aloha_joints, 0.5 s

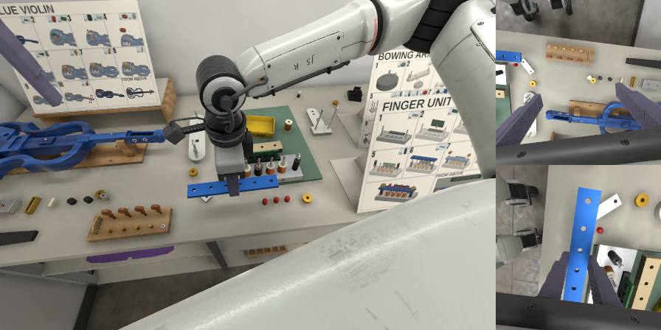R joints 105 28 -108 114 -82 75 7, 378 -85 108, 0 -1 -100, 97 -24 0, 34. L joints 112 37 -81 81 -75 115 -131, 483 219 346, 0 0 -100, 0 100 0, 128. Torso joints 399. Base. Head -22 53. Camera 139 -28 509, 56 -22 -80, -37 -93 0
[1.958, 0.637, -1.406, 1.406, -1.306, 2.002, -2.288, 1.00, 1.835, 0.489, -1.881, 1.996, -1.428, 1.317, 0.127, 0.26, 0.399, 0.000, 0.000, 0.000, -0.382, 0.925]

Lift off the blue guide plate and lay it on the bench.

[1.956, 0.639, -1.406, 1.410, -1.306, 2.000, -2.286, 1.00, 1.672, 0.277, -1.971, 1.931, -1.609, 1.187, 0.316, 0.22, 0.400, 0.000, 0.000, 0.000, -0.382, 0.925]
